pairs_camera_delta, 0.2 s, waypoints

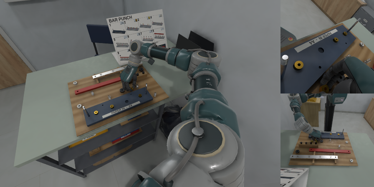R -49 -32 714, 11 65 75, -70 59 -41, 11, tips 15 33 124, 24 58 125, 6 60 125, -10 41 66, -21 39 59. Base. Camera 1348, 0 -65 -76

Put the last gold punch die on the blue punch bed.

position x=+0 y=+0 z=+0 grip=-11 thumb thumb_x=+1 thumb_y=+14 thumb_z=-5 index index_x=-2 index_y=-7 index_z=-3 middle middle_x=-1 middle_y=-7 middle_z=-3 ring ring_x=+0 ring_y=+0 ring_z=-3 little little_x=+1 little_y=+0 little_z=-3
